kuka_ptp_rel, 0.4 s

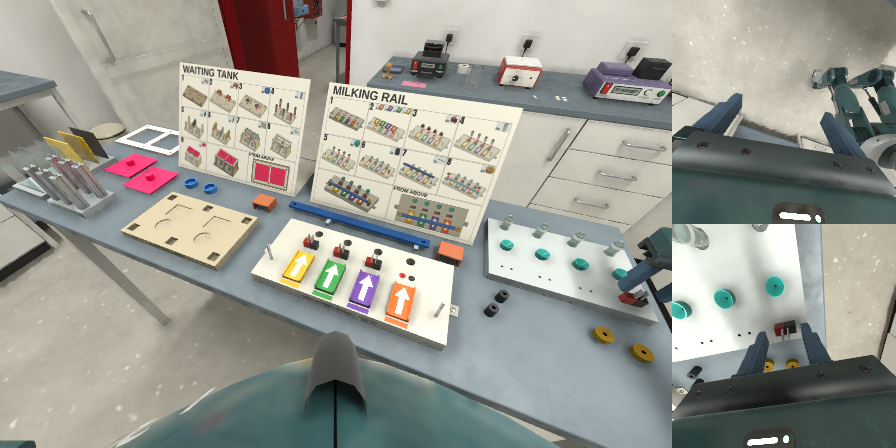R joints 81 93 -91 94 -90 81 23, 353 -553 61, 0 0 -100, -37 -93 0, 46. L joints 94 115 -72 127 -78 108 3, 217 471 206, 0 0 -100, -19 -98 0, 110. Torso joints 403. Base. Head 0 45. Camera 110 0 473, 70 0 -71, 0 -100 0

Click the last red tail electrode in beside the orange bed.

R: PTP_REL {A1 -2.33, A2 -0.38, A3 -1.69, A4 -0.27, A5 -0.19, A6 -4.01, A7 0.14}
